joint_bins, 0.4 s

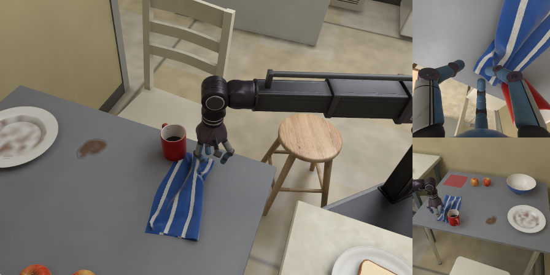R joints 23 166 166 0 -90 21, 759 -305 58, 0 0 -100, 72 -70 0, 36, tips 0 -43 147, 15 8 146, -15 9 147. Torso joints 554. Camera 1090 312 897, -31 -60 -73, -91 41 5

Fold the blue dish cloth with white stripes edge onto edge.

129 130 130 128 128 127 64 128 128 128 128 128 128 128 128 128 128
